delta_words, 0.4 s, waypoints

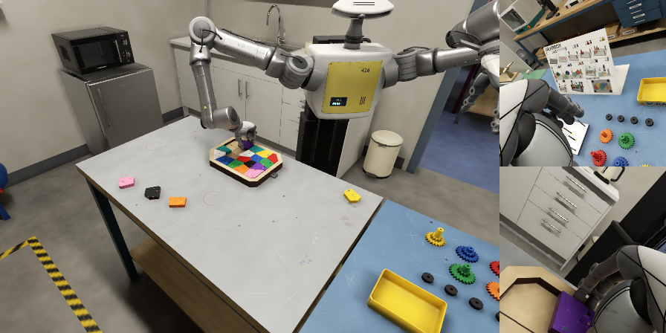R -17 652 1093, 9 99 12, 64 -15 75, 41, tips 14 22 134, 26 79 136, 7 79 135, -11 47 60. L 575 304 635, 0 100 0, -9 0 100, 104, tips 9 10 133, 25 -112 135, 7 -113 135, -11 -113 131. Base. Camera 1543, 0 58 81, 100 0 0

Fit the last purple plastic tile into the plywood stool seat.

R right 5 tipnear 1 ccw 1 close 14t499511498i499495499m500495499r500500500 L right 1 B500500500
